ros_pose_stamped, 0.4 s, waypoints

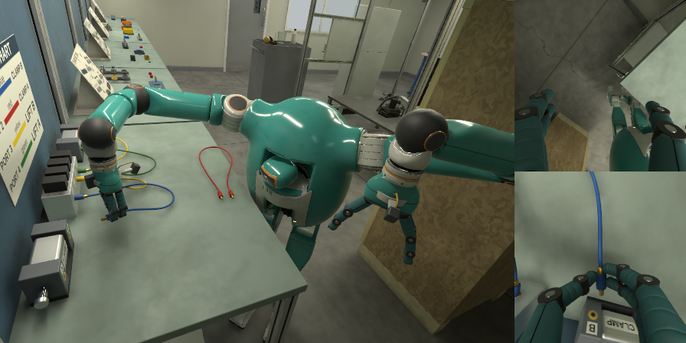R 502 -348 86, 0 0 -100, 32 95 0, 8, tips 0 -12 145, 12 11 146, -12 14 146. L 399 269 244, 0 0 -100, 0 -100 0, 126, tips 0 75 145, 12 -74 147, -12 -74 147. Base. Camera 884 197 629, -79 -31 -53, -43 89 12
right_pose: {position: {x: 0.5019, y: -0.3480, z: 0.0855}, orientation: {x: -0.160, y: -0.987, z: -0.002, w: 0.003}}
right_gripper: {position: 0.0079}
right_thumb: {thumb_x: 0.0000, thumb_y: -0.0124, thumb_z: 0.1448}
right_index: {index_x: 0.0115, index_y: 0.0114, index_z: 0.1461}
right_middle: {middle_x: -0.0115, middle_y: 0.0138, middle_z: 0.1465}
left_pose: {position: {x: 0.3986, y: 0.2688, z: 0.2440}, orientation: {x: -1.000, y: -0.001, z: -0.001, w: 0.000}}
left_gripper: {position: 0.1261}
left_thumb: {thumb_x: 0.0000, thumb_y: 0.0751, thumb_z: 0.1454}
left_index: {index_x: 0.0115, index_y: -0.0741, index_z: 0.1465}
left_middle: {middle_x: -0.0115, middle_y: -0.0741, middle_z: 0.1465}
base: {forward: 0.0000, left: 0.0000, turn_left: 0.000}

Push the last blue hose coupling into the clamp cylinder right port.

right_pose: {position: {x: 0.5479, y: -0.3630, z: 0.0675}, orientation: {x: -0.328, y: -0.945, z: -0.003, w: 0.005}}
right_gripper: {position: 0.0000}
right_thumb: {thumb_x: 0.0000, thumb_y: 0.0093, thumb_z: 0.1336}
right_index: {index_x: 0.0115, index_y: -0.0052, index_z: 0.1384}
right_middle: {middle_x: -0.0115, middle_y: -0.0046, middle_z: 0.1387}
left_pose: {position: {x: 0.3985, y: 0.2688, z: 0.2441}, orientation: {x: -1.000, y: -0.001, z: -0.001, w: 0.000}}
base: {forward: -0.0003, left: 0.0001, turn_left: 0.000}
